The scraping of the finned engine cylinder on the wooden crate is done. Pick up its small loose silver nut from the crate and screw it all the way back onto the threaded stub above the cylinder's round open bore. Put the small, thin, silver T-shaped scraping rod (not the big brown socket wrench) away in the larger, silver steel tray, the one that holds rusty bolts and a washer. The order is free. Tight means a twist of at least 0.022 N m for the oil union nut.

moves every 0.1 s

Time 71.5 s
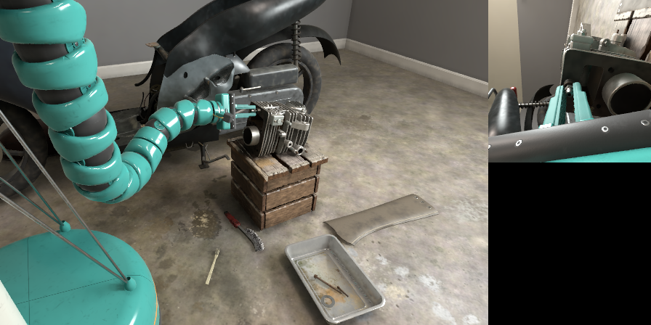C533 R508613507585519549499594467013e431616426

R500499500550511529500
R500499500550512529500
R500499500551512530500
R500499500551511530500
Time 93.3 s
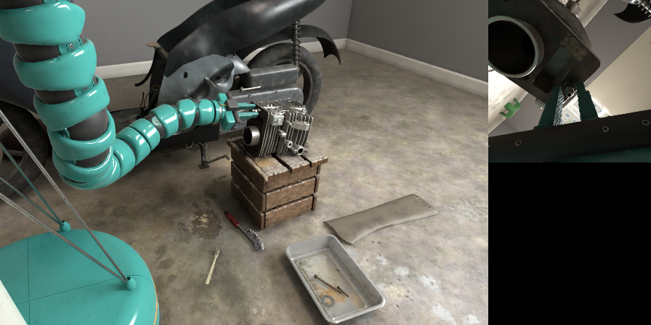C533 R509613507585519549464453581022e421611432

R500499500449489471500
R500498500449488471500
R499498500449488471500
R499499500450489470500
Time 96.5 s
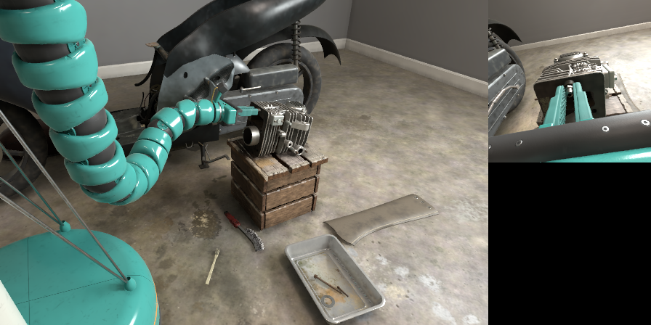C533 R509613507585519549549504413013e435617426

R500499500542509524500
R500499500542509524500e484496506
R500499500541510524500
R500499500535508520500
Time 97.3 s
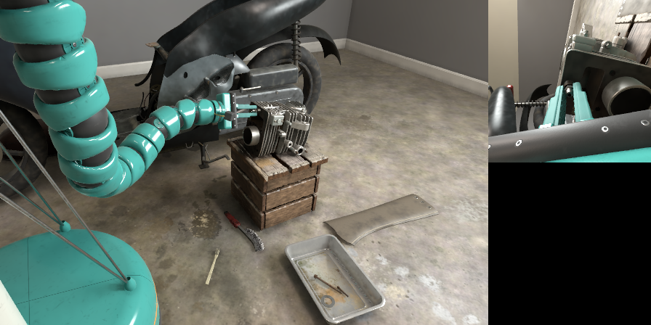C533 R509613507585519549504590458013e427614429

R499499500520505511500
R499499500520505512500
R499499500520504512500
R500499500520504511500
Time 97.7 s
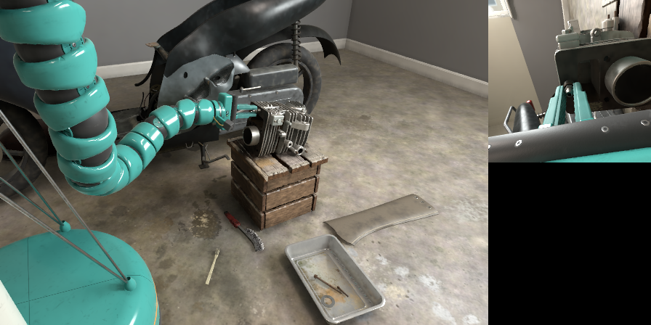C533 R509613507585519549486598486013e425614430

R500499500521504511500
R500499500521504512500e494496503
R500499499520505512500
R500499499513503508500
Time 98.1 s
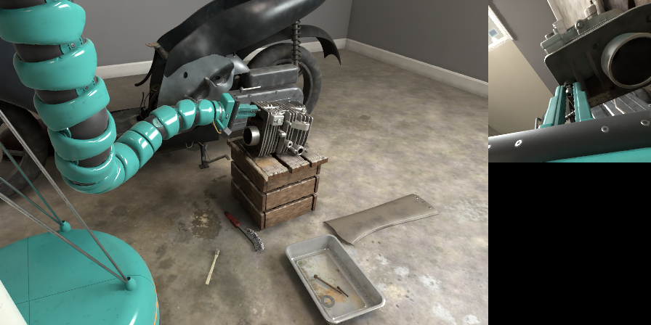C533 R509613507585519549470594517013e423613431

R499499500505501503500
hold
hold
R499499500508502505500
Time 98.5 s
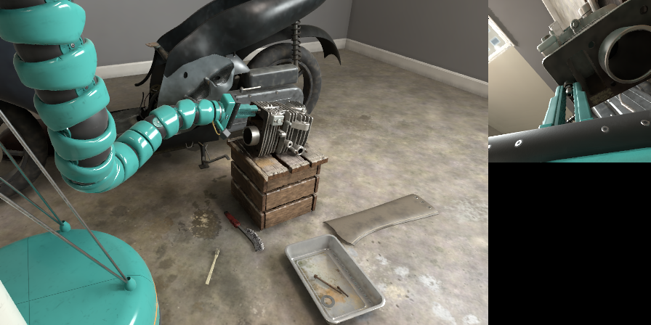C533 R509613507585519549467592521013e423612431

R499499500517504509500
R500499500520505511500
R500499500520504512500
R500499499520504512500
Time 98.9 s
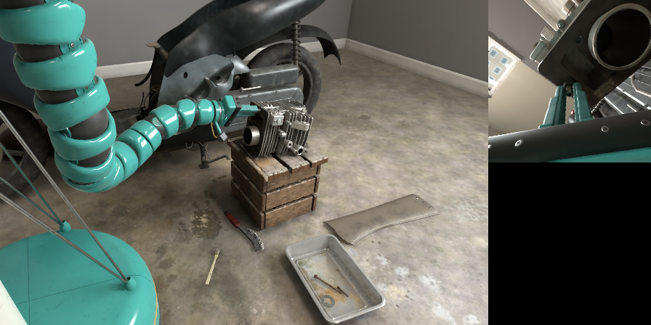C533 R509613507585519549456577546013e423612431

R500499500519504511500
R499498500512503506500
R499498500505501502500
hold
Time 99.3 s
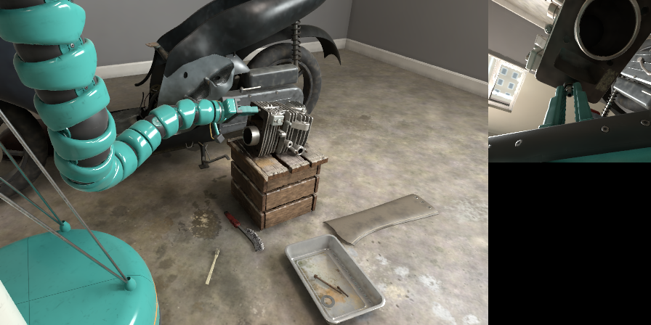C533 R509613507585519549452563561013e422612431

hold
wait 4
R499498500500500500515
R499498500500500500509
hold
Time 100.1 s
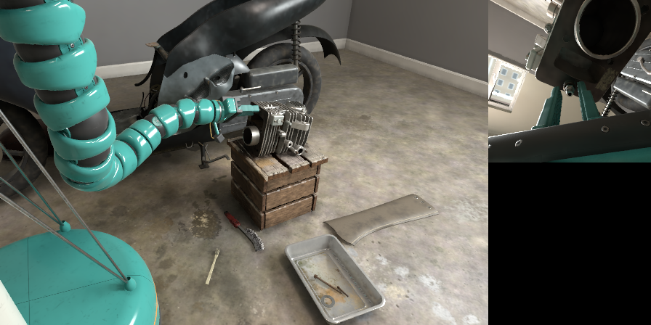C533 R509613507585519549451563561025e422612431

hold
R500499500
hold
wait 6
R500500500494499496500
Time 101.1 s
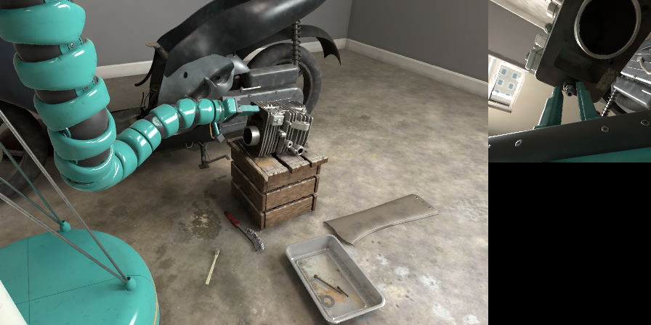C533 R509613507585519549451563561022e422612431

R500500500488497493500
R500499500485496491500
R500499500486497492500
R500499500491498495500
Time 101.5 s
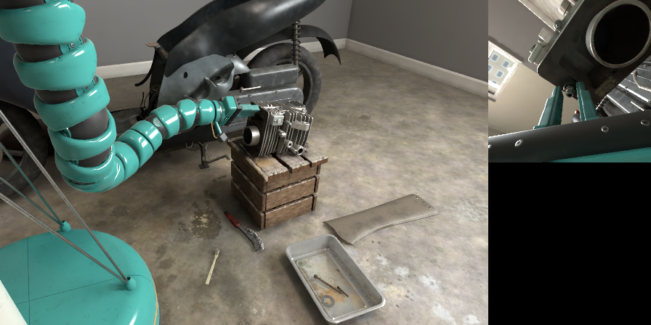C533 R509613507585519549456577547022e423612431

hold
hold
R500499500500500500486
hold
hold
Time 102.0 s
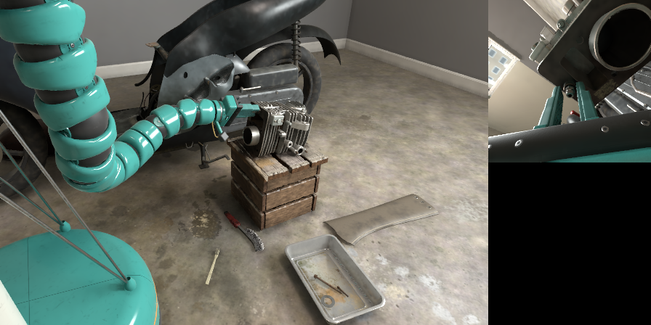C533 R510613507585519549458580542022e424612431

hold
hold
hold
R499498499501501500500
R499498499507502503504
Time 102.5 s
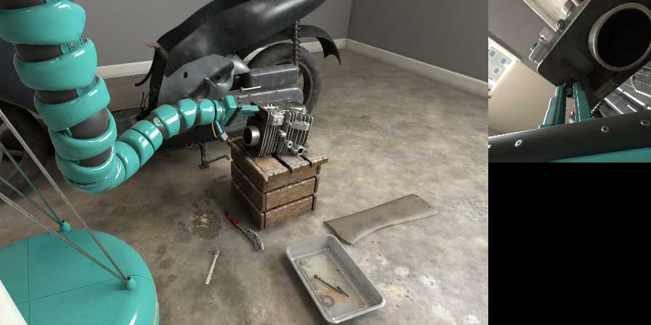C533 R510613507585519549457579544013e424612431

R499498499513503507500
R499498499514503508500
R499498500512503507500
R499498500508502504500
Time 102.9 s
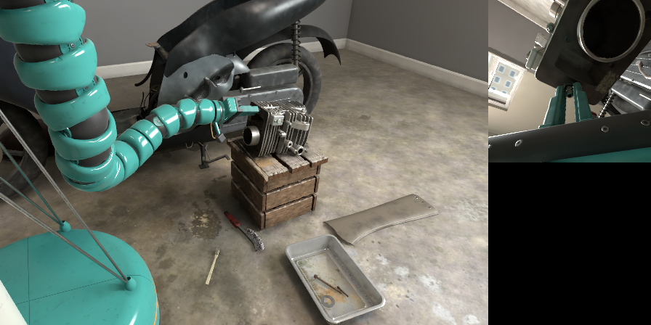C533 R510613507585520548452565559013e423612431

hold
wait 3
R499499499500500500515
R499499499500500500509
hold
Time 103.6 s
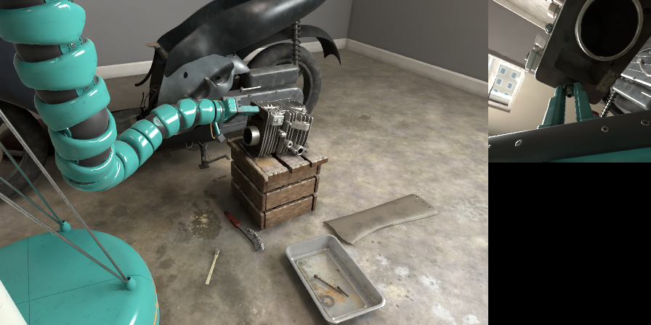C533 R510613507585519548452564560025e423612431

R499499500
hold
hold
R494498497500499499500e492498497
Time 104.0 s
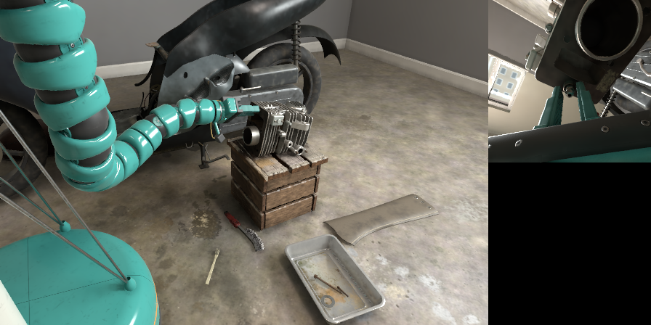C533 R509613507585519549452564559022e423612431

R483496492e483498492
R471494491494497497503
R461494495484493493500
R460496500477490490504
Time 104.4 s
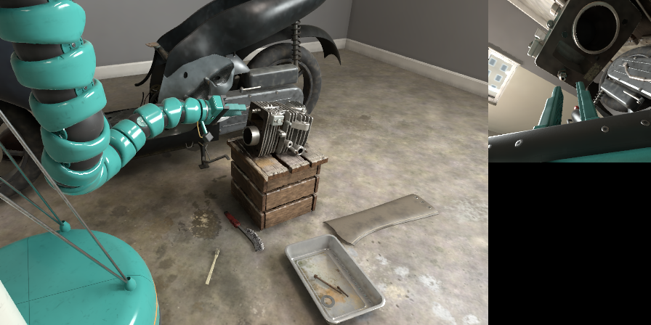C533 R496612505583522552452575545022e413610427

R464500504475489489500
R474503507474488489500
R485507508474488489500
R491510509474488489500
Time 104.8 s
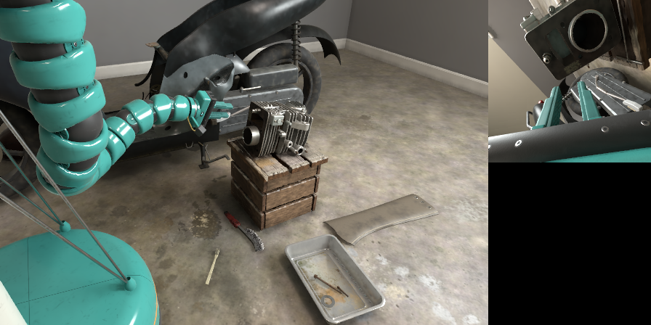C533 R487614508577530556461592505026e408608426

R493511510474488489500
R494511510474488490500e505498509
R495513509474488490500e506498510
R495513509474488490500
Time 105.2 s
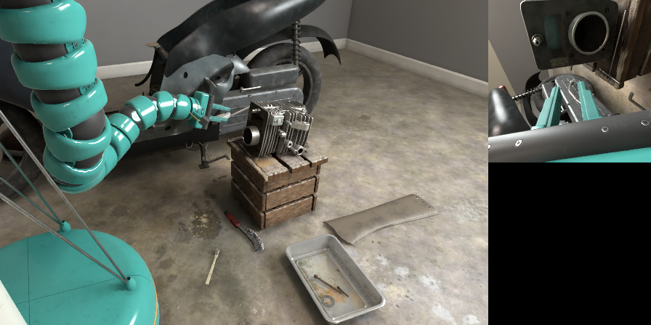C533 R485620512572540556478591464026e410608429

R494512508474488490500
R495511508474488490500
R495511509474487489500
R495512508473488489500
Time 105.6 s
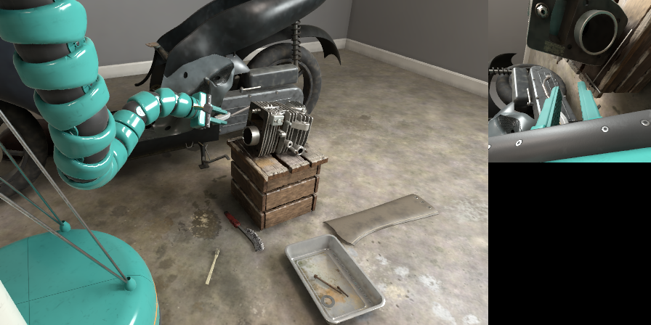C533 R483625516570550552501572430026e415608433

R494512507473488490500
R495511508474488490500
R496510508474488490500
R496511508474488490500
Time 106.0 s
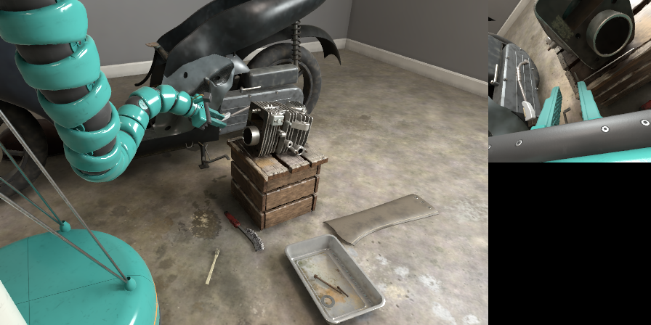C533 R481630519570557543524538410026e418607440

R495512507474488490500
R498513508476489491500
R503518509480490493500
R508522507486493495500
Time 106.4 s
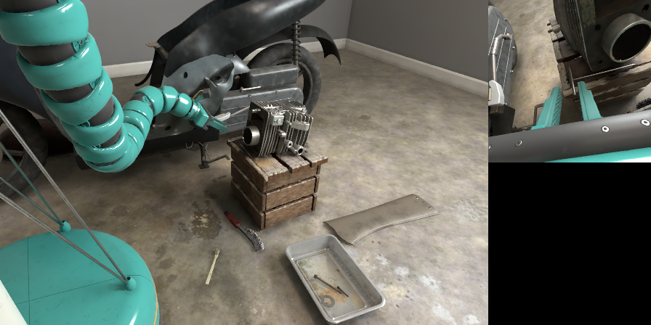C533 R482638523572561534540503408026e421607447

R509519506494497498500
R507513504
hold
R500501500
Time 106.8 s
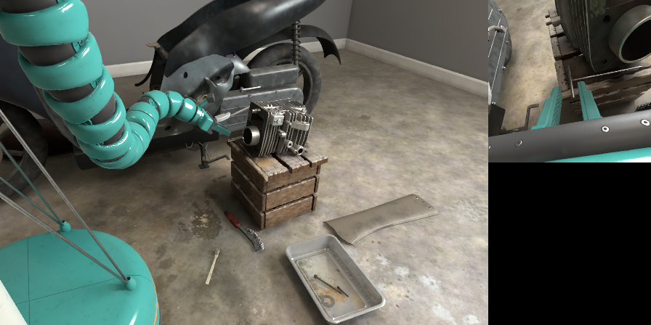C533 R484642524572561533541500409026e424607449

R499500499500500500500
hold
R502503501500500500503
R506510503
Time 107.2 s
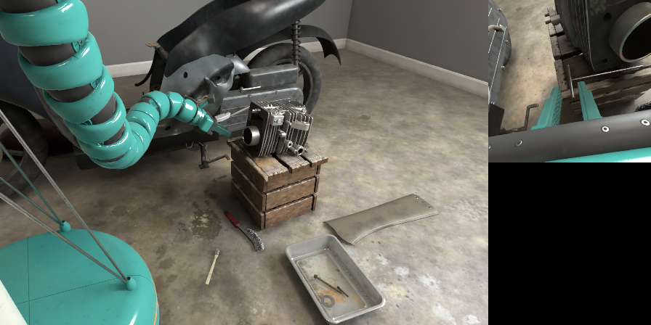C533 R485644525572561533541500409026e425608450

R508515504
R508516503500501500496
R506513502
R504510502
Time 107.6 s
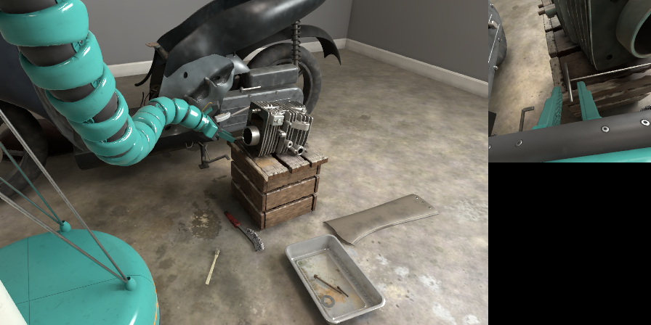C533 R488650526572561532540500408024e428609451

R503505502
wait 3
R500499500500500500475
hold
hold
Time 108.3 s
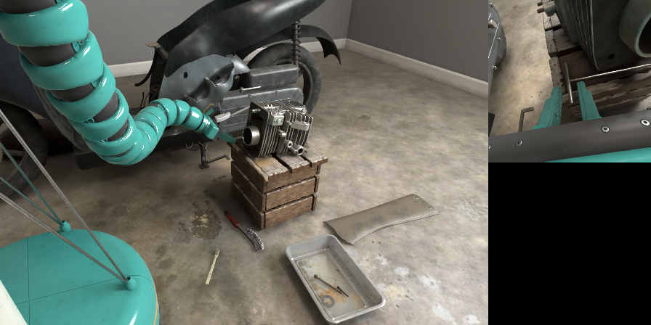C533 R489651526572561532540500409024e429609452

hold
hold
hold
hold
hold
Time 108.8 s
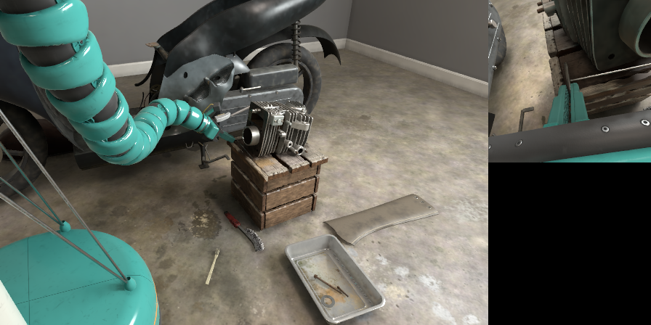C533 R489651526572561532540500409005e429609452

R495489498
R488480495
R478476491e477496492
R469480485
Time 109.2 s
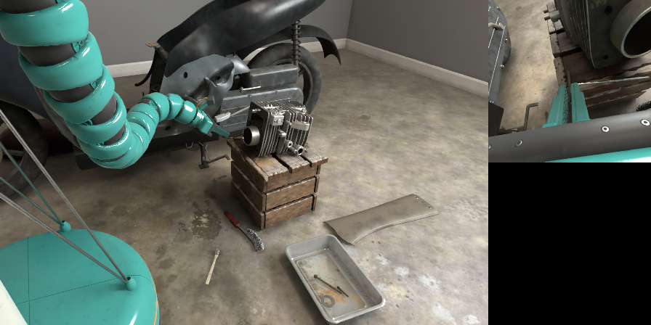C533 R482644523572562533541501409007e424608450

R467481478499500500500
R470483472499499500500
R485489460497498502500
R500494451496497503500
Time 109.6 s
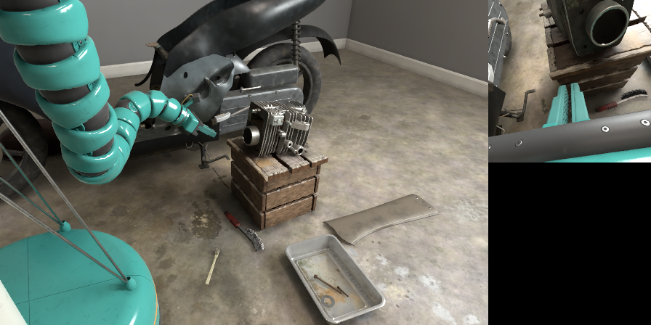C533 R473638510569564534544500410007e414609438

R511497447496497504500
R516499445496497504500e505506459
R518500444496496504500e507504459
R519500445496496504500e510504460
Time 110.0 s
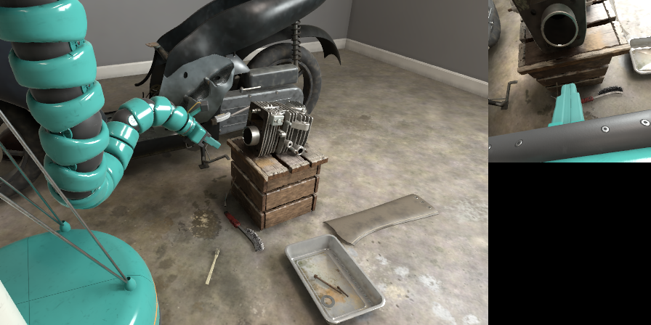C533 R479637487562571535550500413000e415611420

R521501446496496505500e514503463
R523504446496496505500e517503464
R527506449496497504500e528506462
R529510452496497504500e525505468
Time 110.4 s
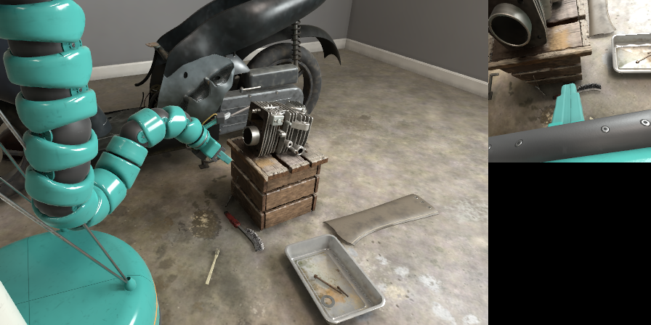C533 R490639465554576535555499417000e423613404

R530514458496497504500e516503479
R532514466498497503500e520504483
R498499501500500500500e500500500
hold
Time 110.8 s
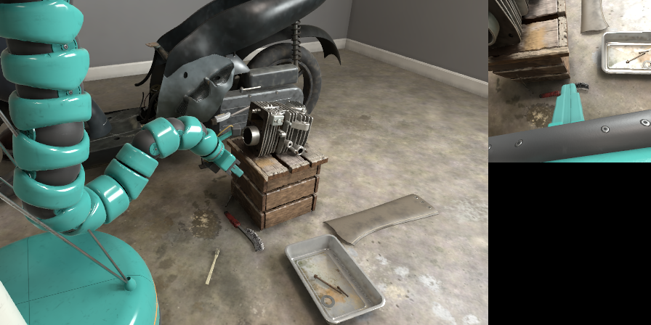C533 R495641458551579535557500418000e429614398

R488494510
hold
hold
R494506508501502499514e500504499
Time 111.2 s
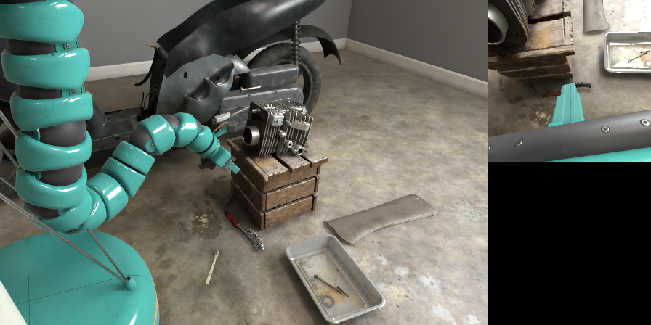C533 R494641459552578535556499417000e427613399

R489513518503504499510e502508499
R485519527504506499500e505510502
R484524532504508498517e498510512
R484526536505508498500e488509522
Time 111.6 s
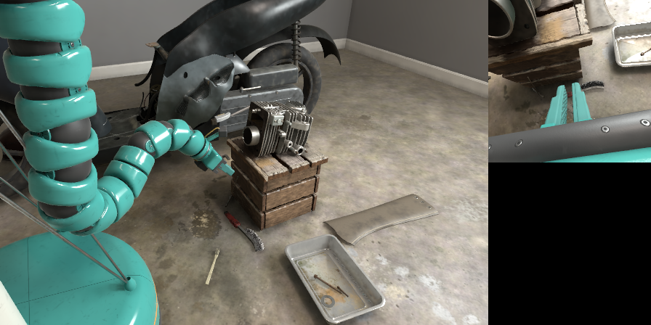C533 R489649469556576533549502413010e428617402

R483527538505508499511
R485527539505508499500
R487526541506507498500
R489527541505507498500
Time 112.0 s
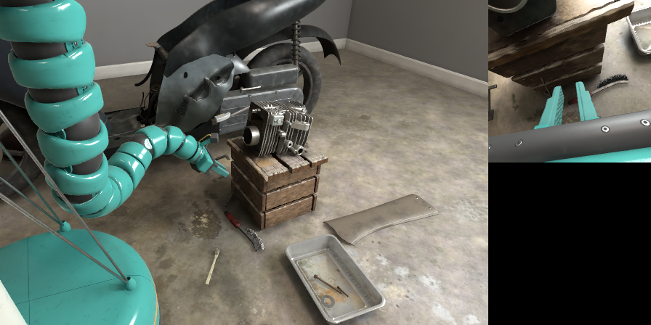C533 R483663488563571531537508408021e422620415

R490526542505507499500
R493526542505507499500
R494526541505506499500
R497523538504505500500
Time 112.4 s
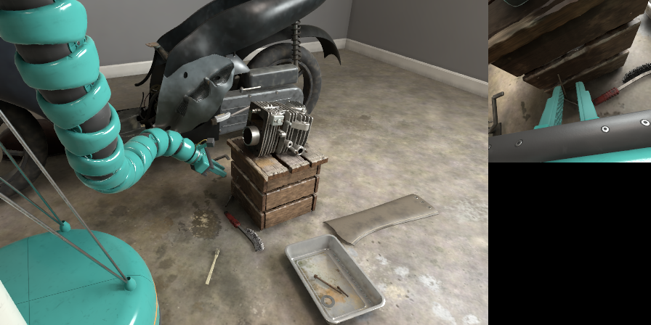C533 R481675505568568528528512405021e423620432

R498520533504504500500
R499515525503503500500
R499511518502502501500
R499504510
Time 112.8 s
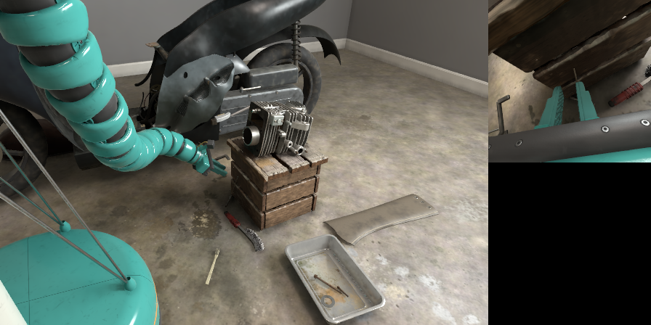C533 R481681515570566528523515404021e427617446

R499502502
hold
hold
hold
hold
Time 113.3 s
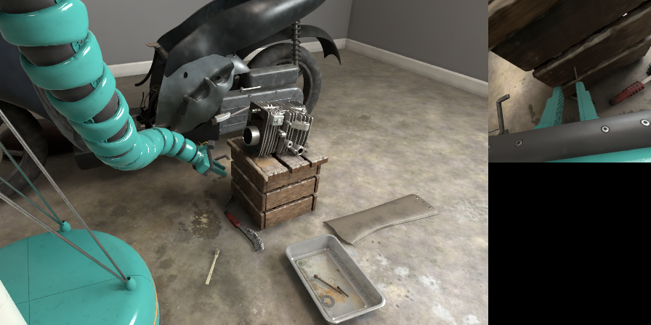C533 R481681515569567528524516404021e427617447

R500503500e500504501
R500510500
R500514502e502515502
R499521502e504523501
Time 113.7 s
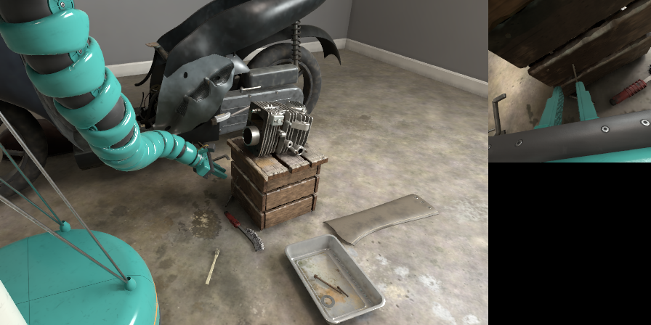C533 R481686516569567528524516404021e427620448

R499526501e503528500
R500525499e502525501
R499522500e501524500
R500522500e502524500
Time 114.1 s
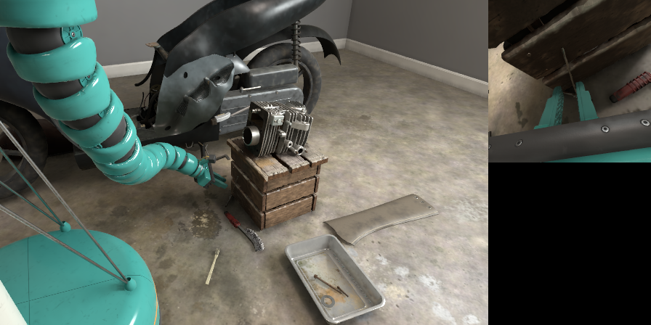C533 R481697516569567528524516404021e427630448

R500522500e502525500
R500521500e501525500
R500515500e500524498
R500507500
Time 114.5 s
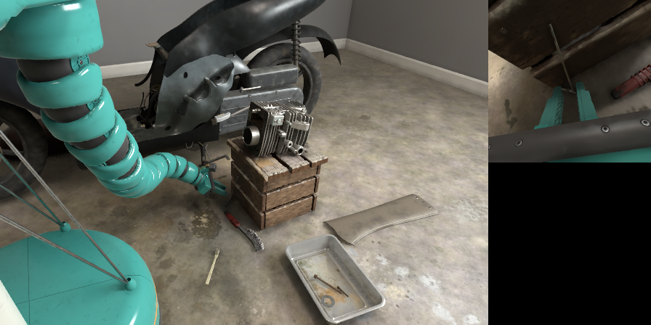C533 R481705516569567528524516404021e427640447

hold
hold
hold
hold
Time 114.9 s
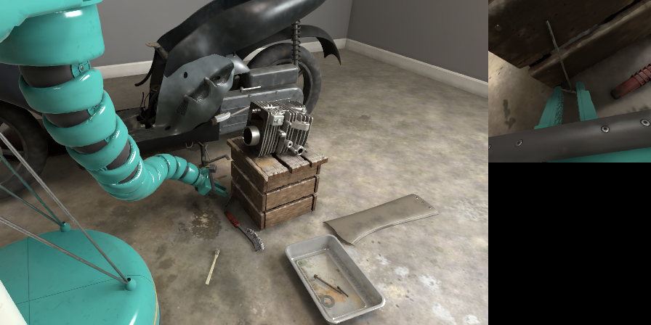C533 R481706516569567528524516404021e427641447

R505506504500501500503
R511512506500501500497
R512512506
R511511504
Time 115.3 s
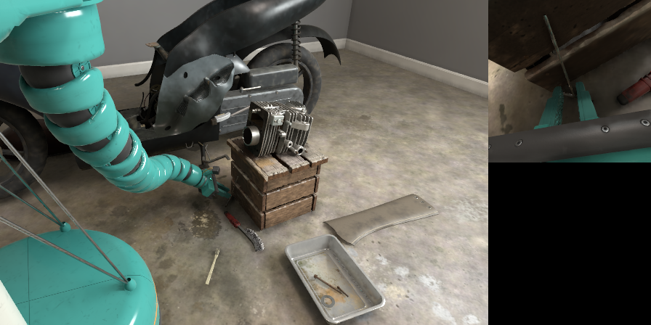C533 R484710518569567527523516404021e431640452

R509508504500500500507
R506506504
hold
R501500500
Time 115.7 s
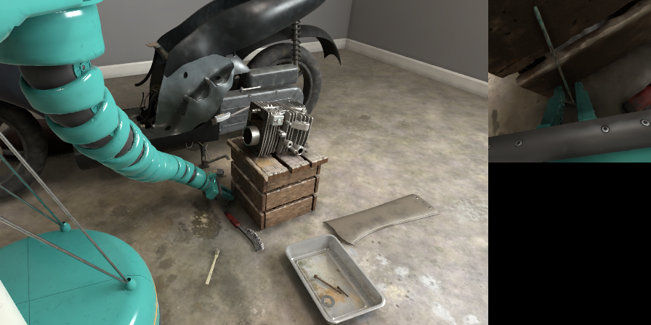C533 R488713519570566527523516404018e434637457

hold
R500499500500500500482
hold
hold
hold
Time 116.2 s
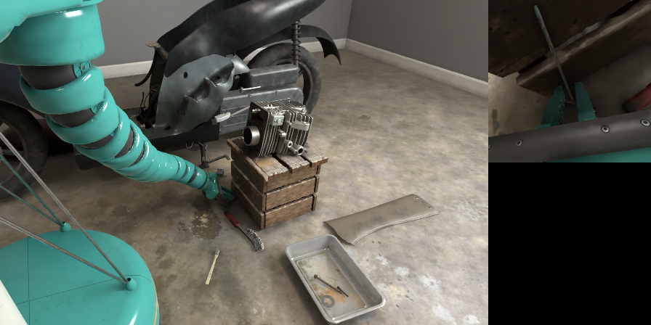C533 R487713519569567527523516404014e434637457

hold
hold
hold
hold
R495493500
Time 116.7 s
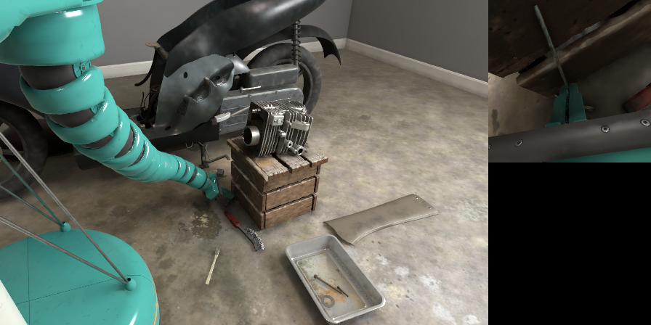C533 R487713519569567527523515404002e434637457

R490488499
R484487498
R480489499
R481490500
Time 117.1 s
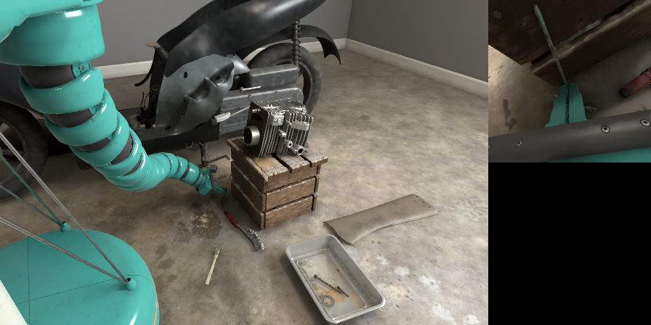C533 R481708519569567527523516404002e429639453

R486492500
R491497500
R496499500
hold
hold
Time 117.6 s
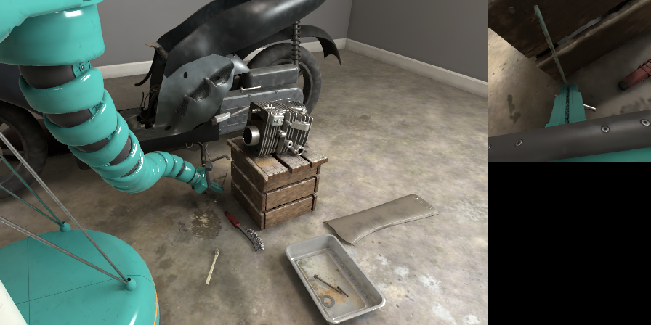C533 R477707519569567527523516404002e425639452

hold
R499495500
R499488500
R500486500
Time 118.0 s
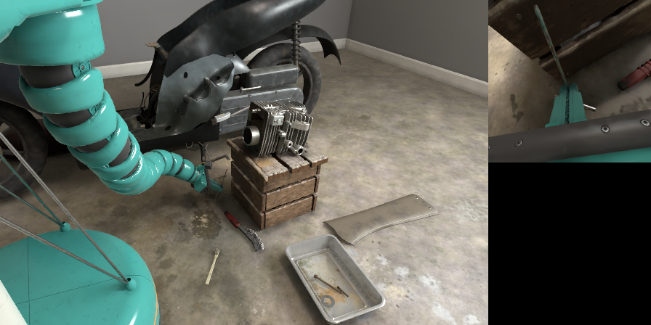C533 R477704519569567528523516404002e425639451

Re504487503
Re505488505
Re505488505
Re505488505
Re505488505
Re505488505
Re505488505
Re505488505
Re505488505
Re505488505
Re505488505
Re505488505
Re505488505
Re505488505
Re505488505
Re505488505
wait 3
